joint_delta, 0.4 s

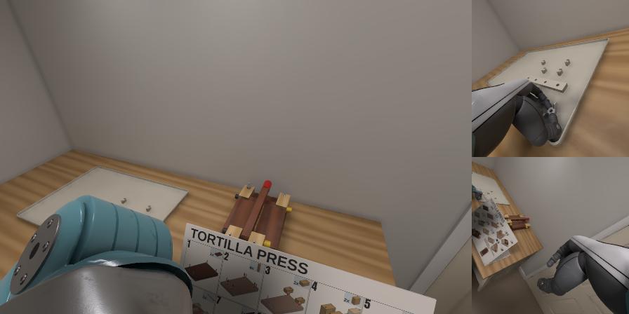R joints 111 33 -38 79 100 -115 -1, 419 -200 584, 0 0 -100, 50 87 0, 17, tips 15 24 124, 15 69 125, 7 44 74. L joints -45 2 65 108 27 -48 51, 12 637 0, 28 4 -96, 12 -99 -1, 3, tips 18 -33 106, 19 -59 108, 7 -44 66. Torso joints 394. Base. Head 60 31. Camera 86 78 614, 43 74 -52, 87 -50 0

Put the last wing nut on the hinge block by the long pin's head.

R500500500500500500500501t500500500i500500500m500500500 L488501510522511480505499t499500500i500503499m500499499 B500500500
